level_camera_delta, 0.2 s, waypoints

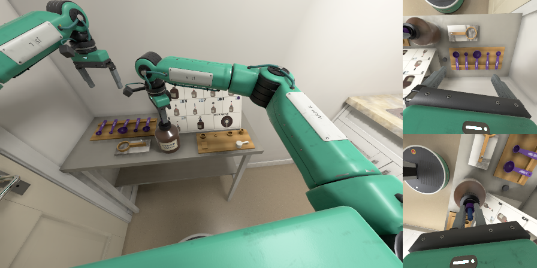R -160 365 444, 0 100 0, -55 0 84, 21. L -390 255 523, 0 100 0, -100 0 8, 110. Camera 547, 0 72 69, 100 0 0

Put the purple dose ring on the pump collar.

R501500500500500500497 L500500500500500500500
